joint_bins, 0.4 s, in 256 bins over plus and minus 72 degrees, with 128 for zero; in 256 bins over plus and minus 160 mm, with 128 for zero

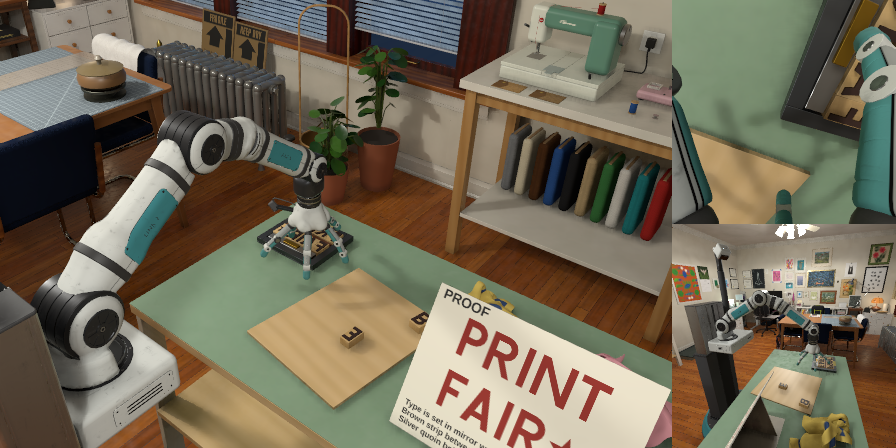R joints -5 50 75 0 54 40, 709 55 59, 1 0 -100, 82 -57 0, 158, tips 0 -119 127, 89 -28 146, 69 95 129, -57 78 143, -110 -36 130. Torso joints 653. Base. Camera -299 -827 1044, 65 52 -56, 63 -78 1

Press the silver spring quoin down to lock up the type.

128 124 131 128 128 128 255 128 128 128 128 128 128 128 128 128 128 128 128 128 128 128 128 128 128 128
